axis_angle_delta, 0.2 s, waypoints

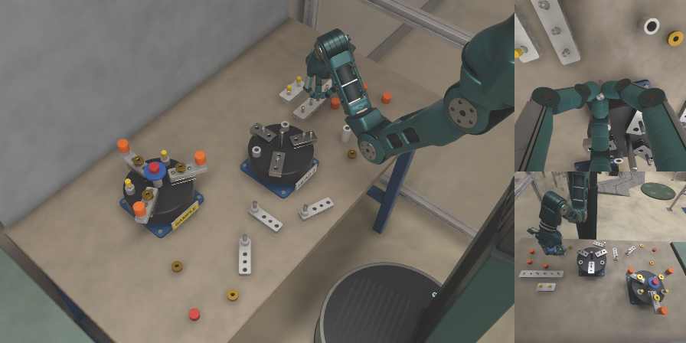R 472 -216 160, 1 -1 -100, -51 86 -1, 4, tips 0 -10 151, 9 5 151, -9 5 151. Camera 120 824 1221, 28 -53 -80, -88 -48 1

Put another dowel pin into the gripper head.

position: -0.1 3.7 0.6; rotation: 0.21 0.12 0.97 2.1; gripper: 1.2; thumb: 0.0 1.9 -1.1; index: -2.4 -1.5 -1.8; middle: 2.3 -1.3 -1.7
